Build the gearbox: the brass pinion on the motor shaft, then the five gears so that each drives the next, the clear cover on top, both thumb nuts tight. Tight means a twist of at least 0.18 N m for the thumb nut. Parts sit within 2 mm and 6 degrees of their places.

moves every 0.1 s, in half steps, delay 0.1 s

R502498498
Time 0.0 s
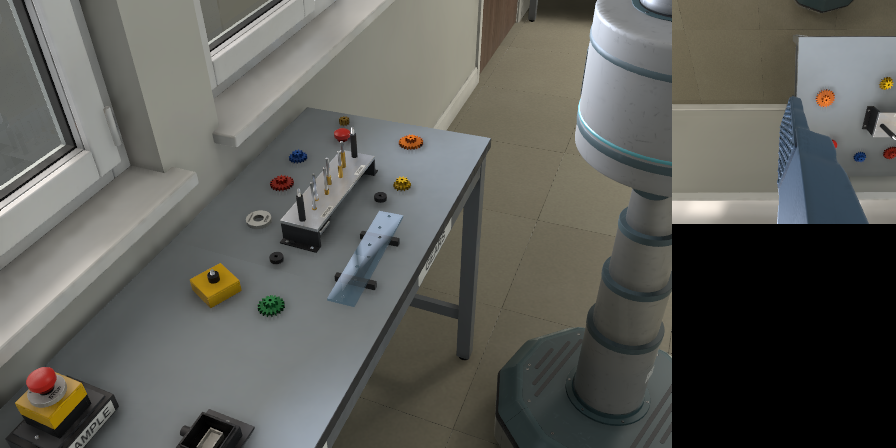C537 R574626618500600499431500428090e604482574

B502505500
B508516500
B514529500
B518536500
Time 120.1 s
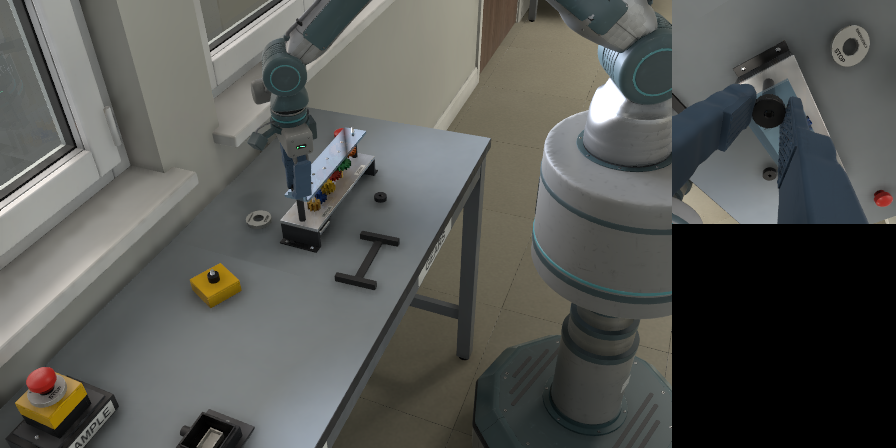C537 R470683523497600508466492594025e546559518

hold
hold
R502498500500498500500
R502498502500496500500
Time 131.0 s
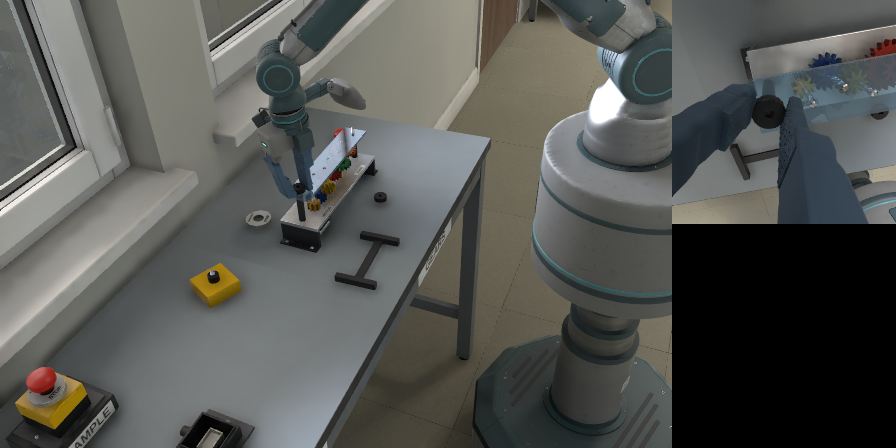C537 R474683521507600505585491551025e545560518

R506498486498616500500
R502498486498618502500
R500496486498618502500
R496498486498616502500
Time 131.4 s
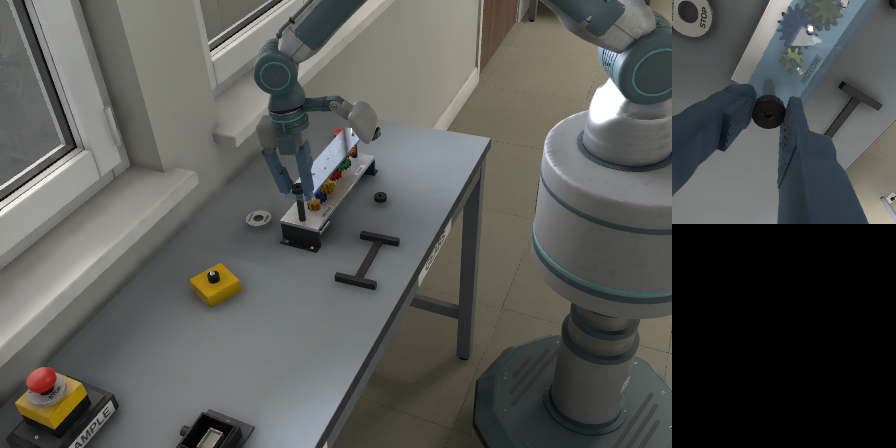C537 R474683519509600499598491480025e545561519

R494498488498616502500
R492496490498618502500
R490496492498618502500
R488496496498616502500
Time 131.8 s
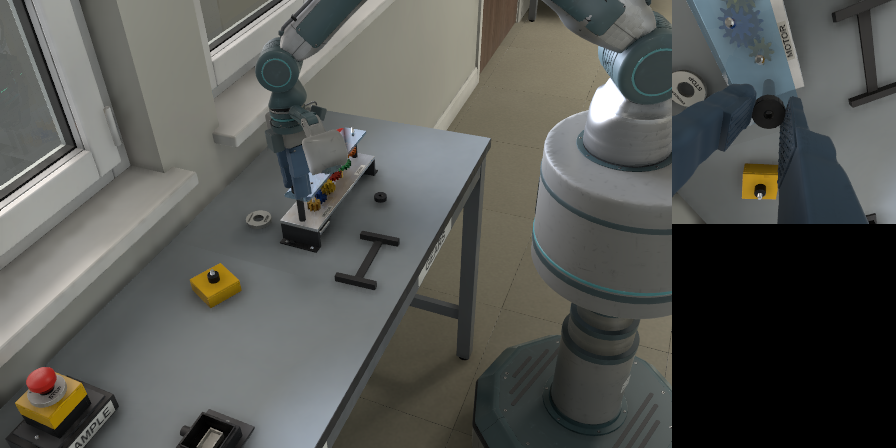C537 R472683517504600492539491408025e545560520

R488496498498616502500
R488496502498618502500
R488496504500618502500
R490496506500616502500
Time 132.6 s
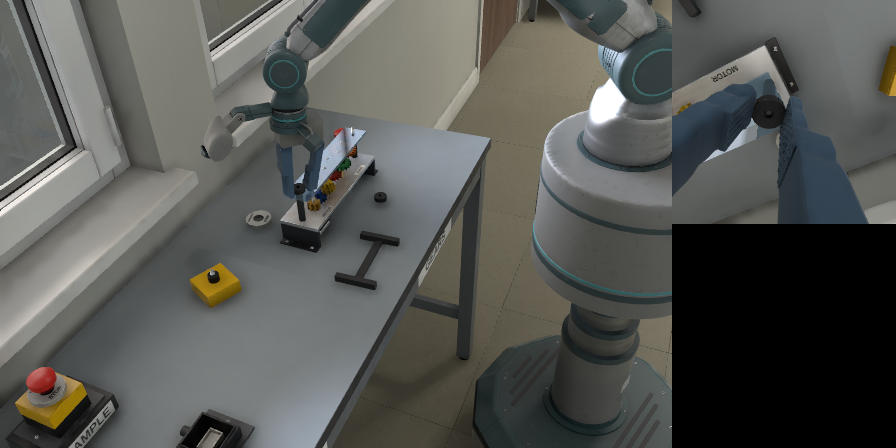C537 R468683519493600498404492474025e547559519

R502496514500616502500
R506496514500616502500
R508496512502618502500
R510496512502618500500
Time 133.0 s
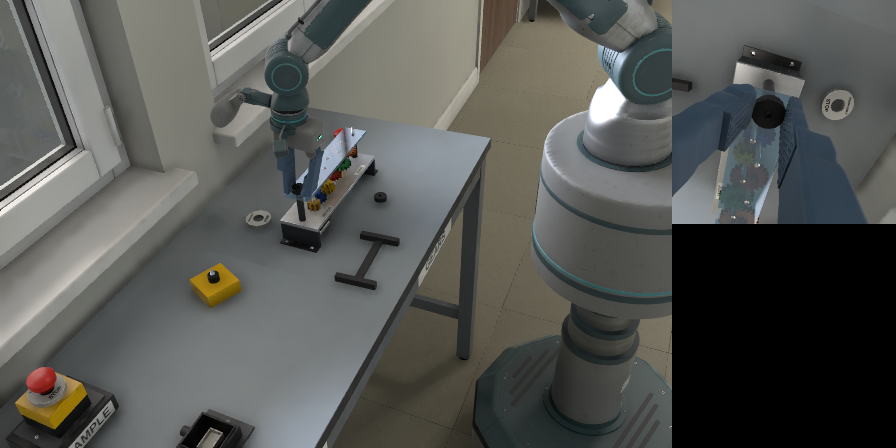C537 R468683521493600504417492555025e547558518

R512496508500610500500
R510496506500570500500
R506496502500528500500
hold
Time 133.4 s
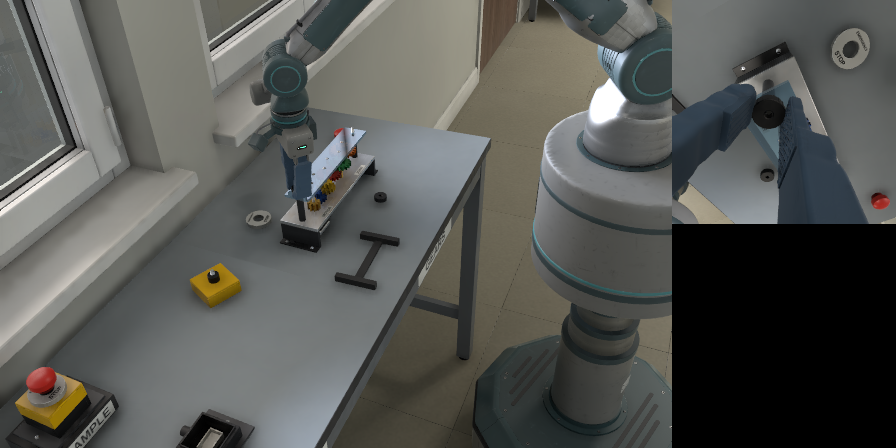C537 R470683523497600508466492594025e546559518

hold
R502496500502498500510
R502496500502498500508
R502498500500500500500
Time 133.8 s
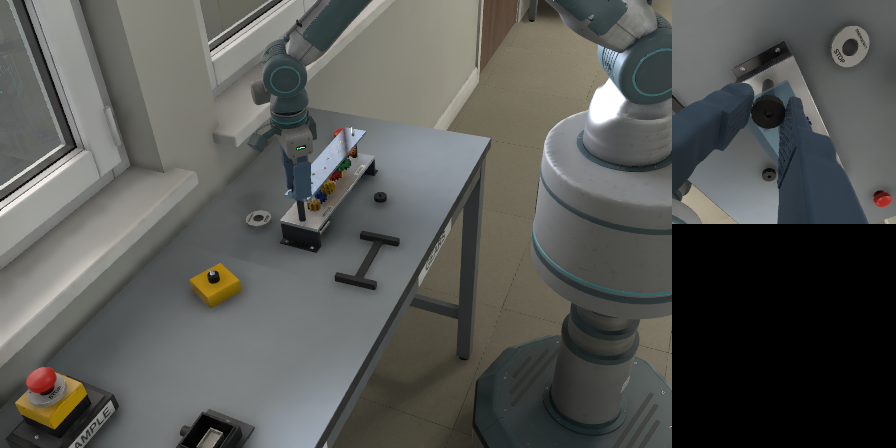C537 R469683523497600508466491594034e546559518

R504498500
hold
R502498502500498500500
R500498502500488500500
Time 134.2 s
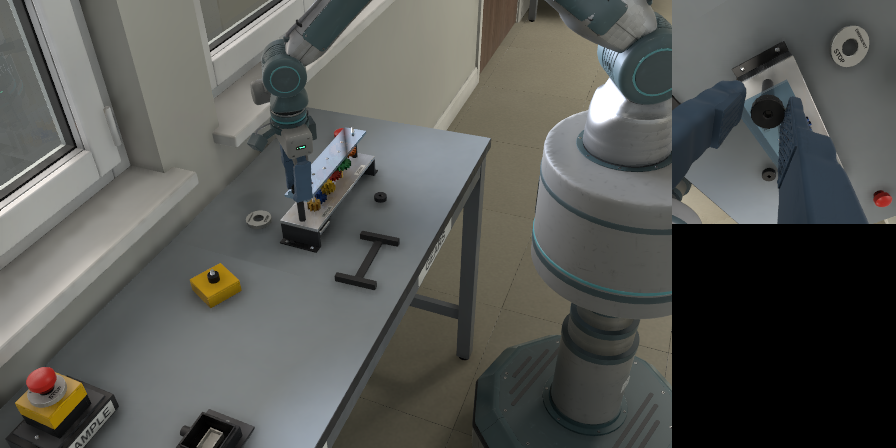C537 R469683523497600508466491594033e546559518

R494496500500450500500
R492496496500410500500
R492496490500390500500
R494498486500386502500
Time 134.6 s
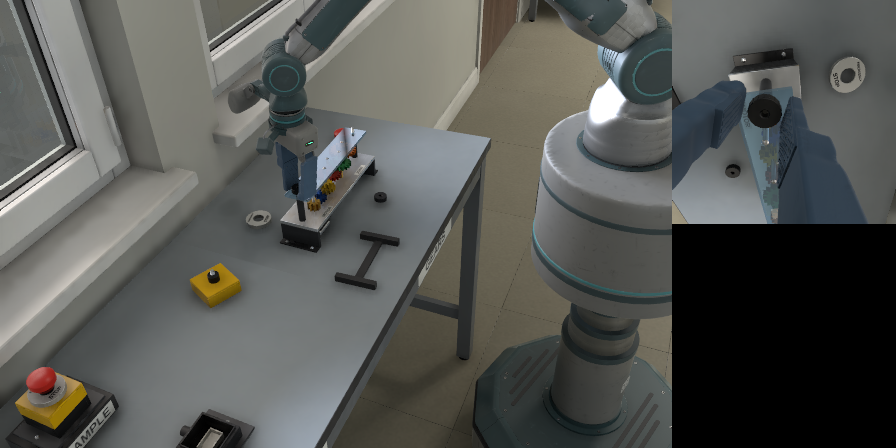C537 R468683523495600507436492577033e546559518

R496496484500384502500
R500496484500384500500
R502496484500386500500
R506498484498386500500
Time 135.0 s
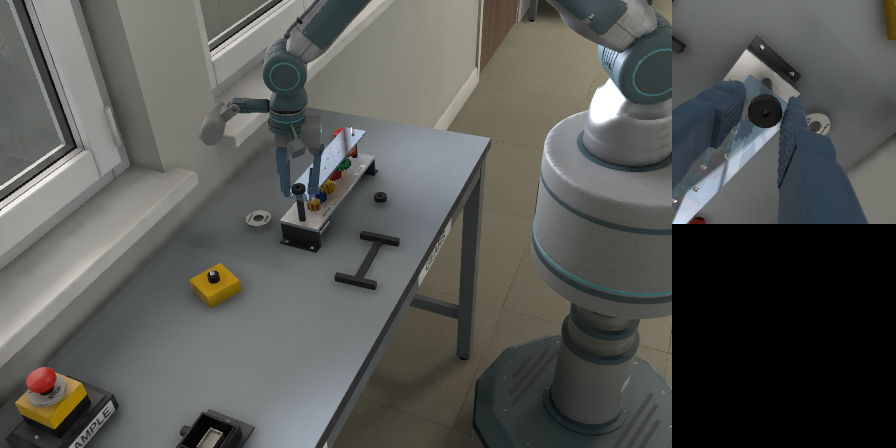C537 R467683520492600501400492504033e546559518

R510496486498386500500
R512496488498386500500
R516496490500384500500
R518498492500384500500
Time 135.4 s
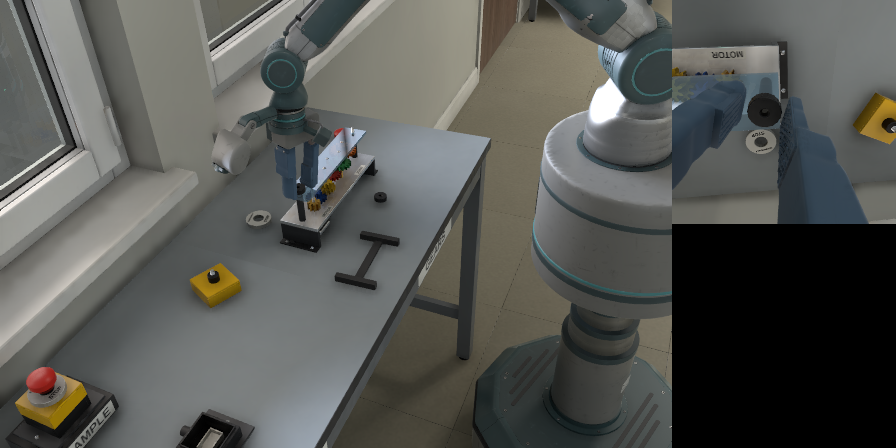C537 R468683516495600494437492423033e546559519

R518498494500386500500
R518498500500386498500
R520498503500386498500
R520498505500386498500
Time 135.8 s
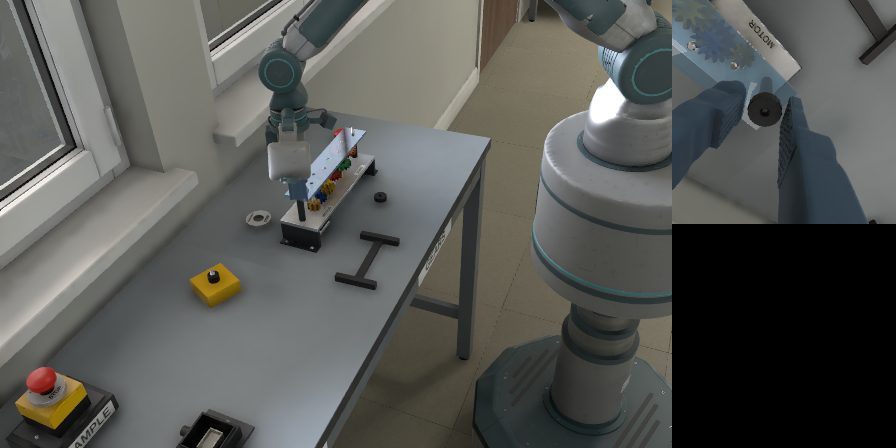C537 R471683515501600492516492402033e546559519

R518496508500386500500
R514496510500384500500
R512498514502384498500
R508498516502386498500
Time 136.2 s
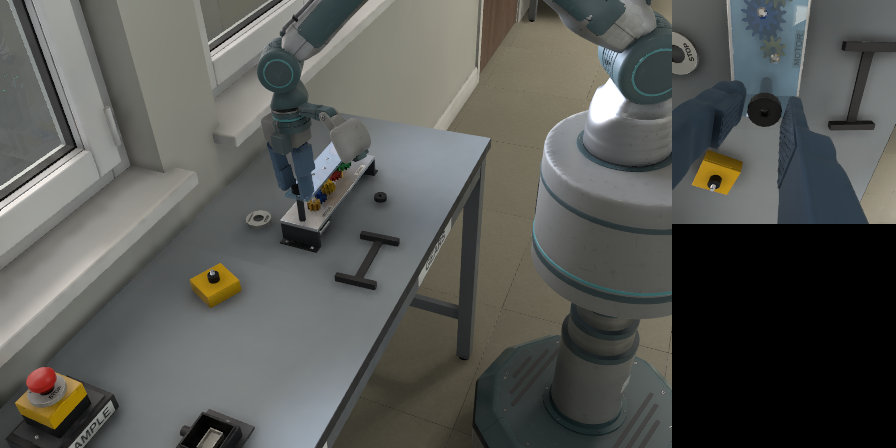C537 R474683517506600494577491437033e545560519

R506498516502386500500
R502496516500386500500
R498496516502386500500
R494496516502388500497
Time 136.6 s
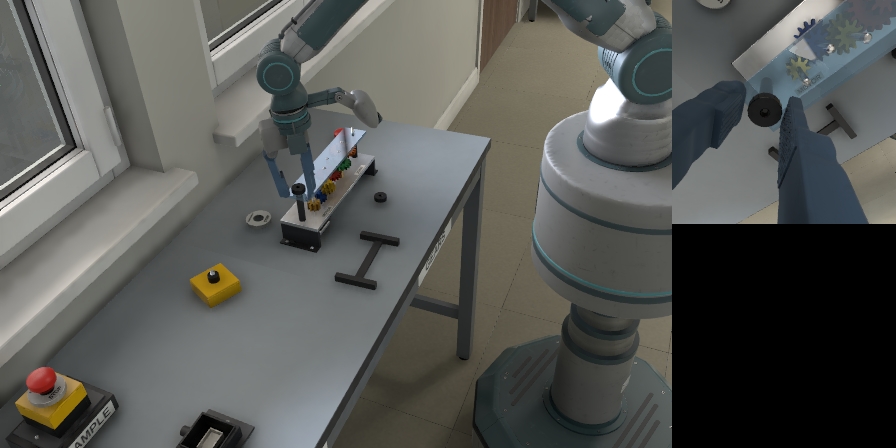C537 R475683521509600501596491526033e545560519

R494498510502402500500
R494496506502420500467
R496496502502454502500
R500496500500484502500
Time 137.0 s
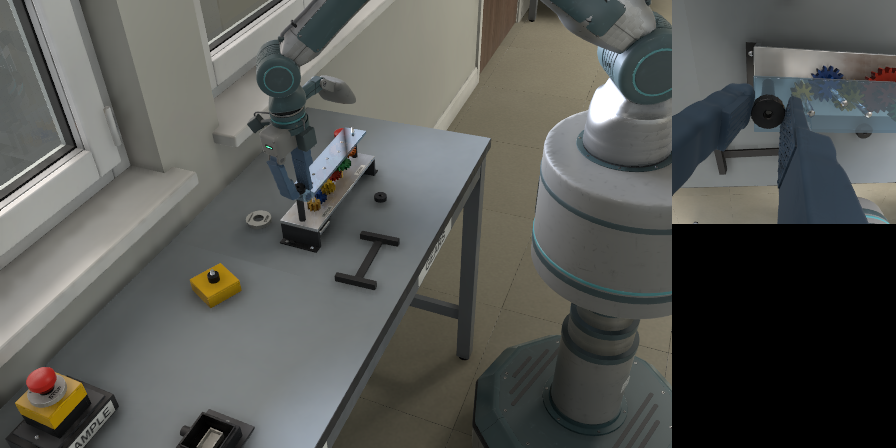C537 R473683522506600507560491579026e545561518

R502496500
hold
hold
R506496496500548500500
R510496492500596500500
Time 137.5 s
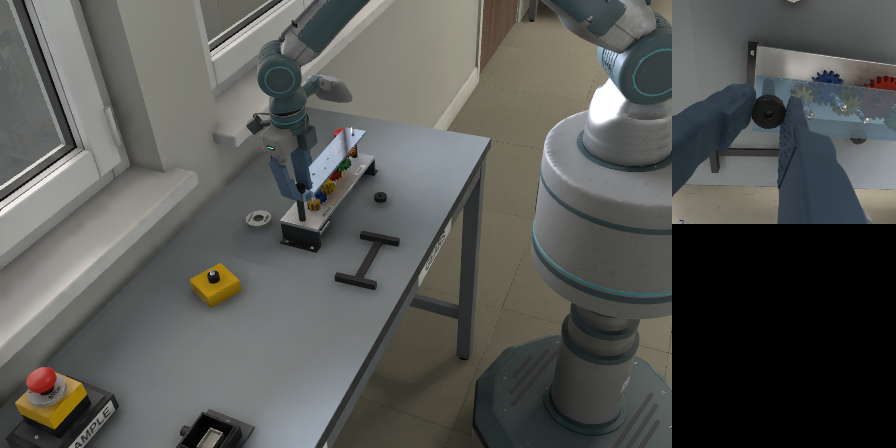C537 R473683522505600507558491581025e545560518

R510496488500618500500
R508496486498618500500
R504496486498616502500
R502496486498616502500
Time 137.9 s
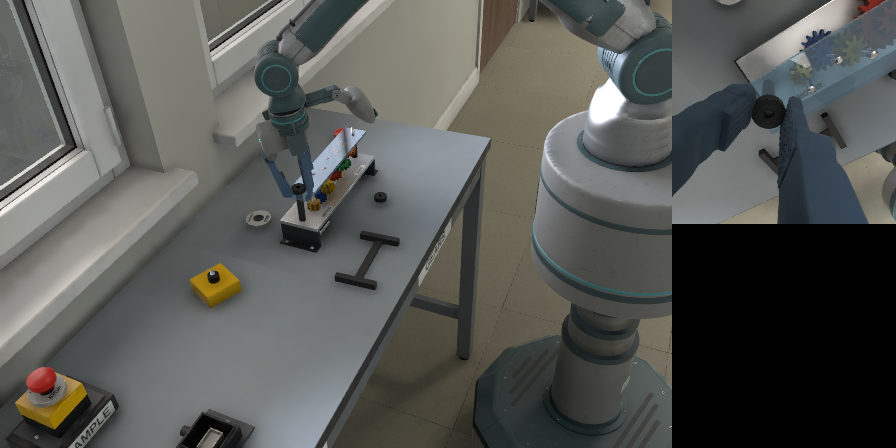C537 R474683520509600502598491518025e544561518

R498496486498618502500
R496496486498618502500
R494496488498618502500
R492496490498618502500
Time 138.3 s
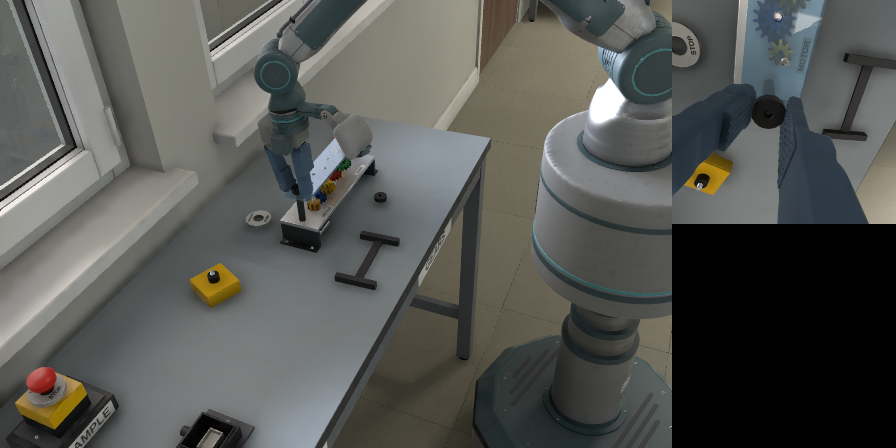C537 R473683517507600495578491438025e545561519

R490496494498618502500
R488496496498618502500
R488496500498616502500
R488496502498616502500
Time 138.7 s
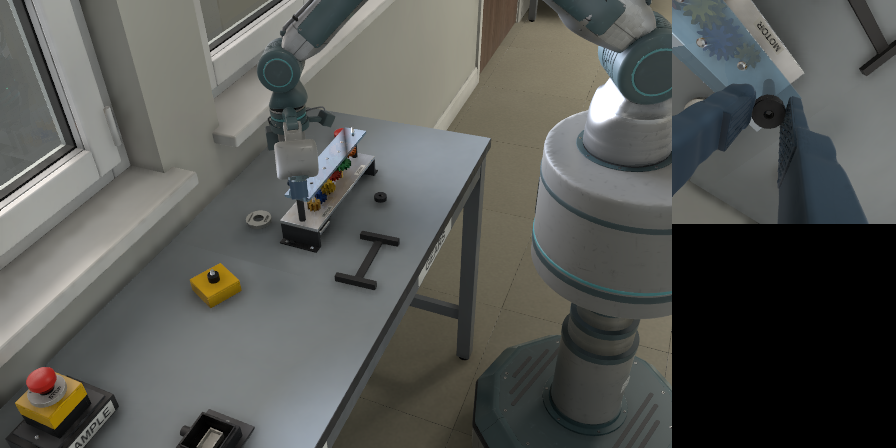C537 R471684516501600492504492400025e545560520

R488496504500618502500
R490496506500616502500
R494496508500598502500
R496496506500578502500
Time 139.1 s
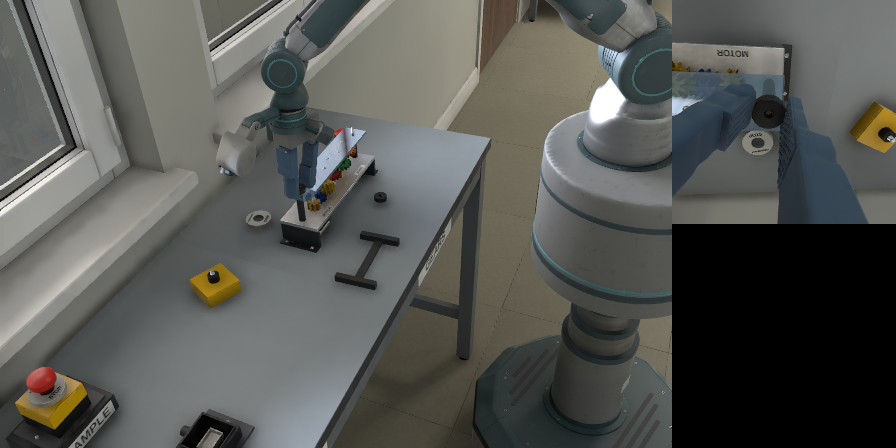C537 R468684517494600494428492431025e546559519

R498496506500568502500
R498496508500568502500
R500496508500568502500
R502496508500568502500
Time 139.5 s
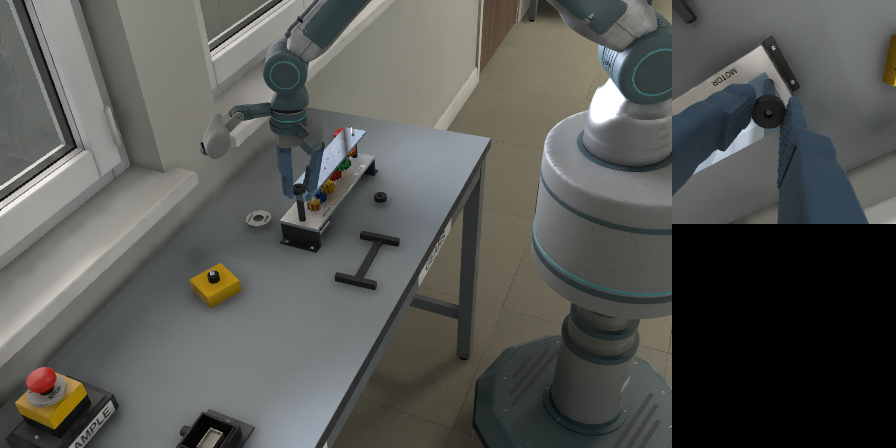C537 R467684519492600498403492477026e547559519

R502496506500568502500
R504498506500564500500
R502498506500542500500
hold
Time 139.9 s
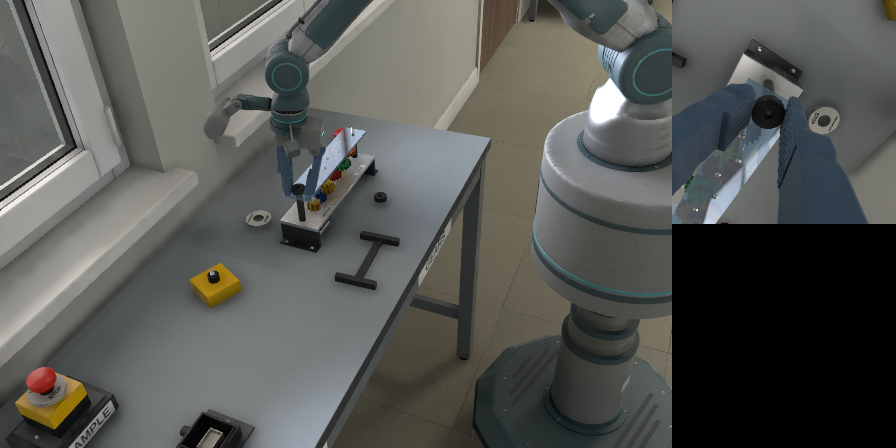C537 R467683520492600502403492524026e547558518

hold
hold
R502498500500502502510
R502496500500502502509
hold
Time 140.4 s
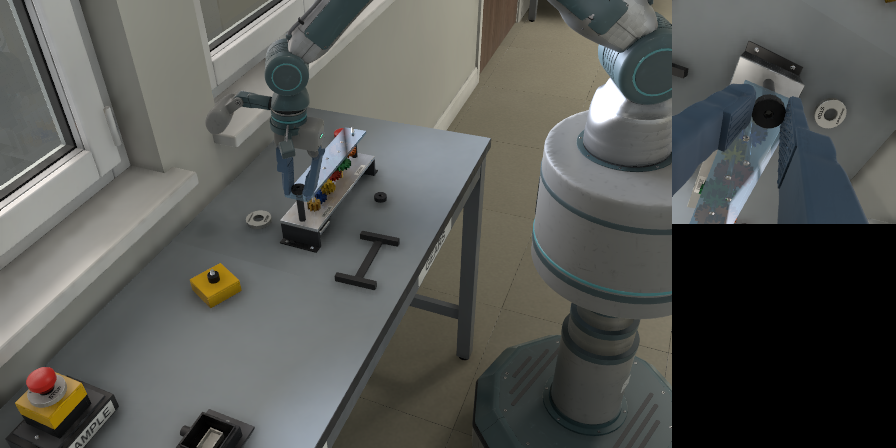C537 R468683521492600503405492531025e547558518

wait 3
R502496500
hold
R500496502
R500494502
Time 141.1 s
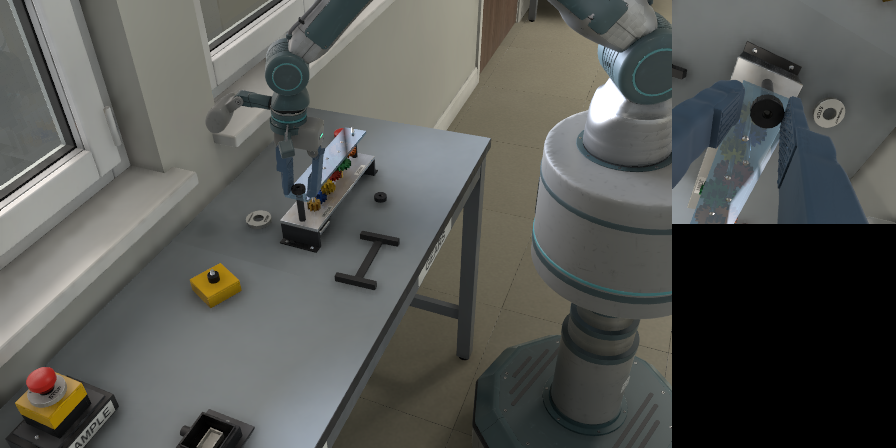C537 R467683521491600503406491532034e547558518

R500482502
R500462500500500500500
R512456506500498500500
R534468517500494500500
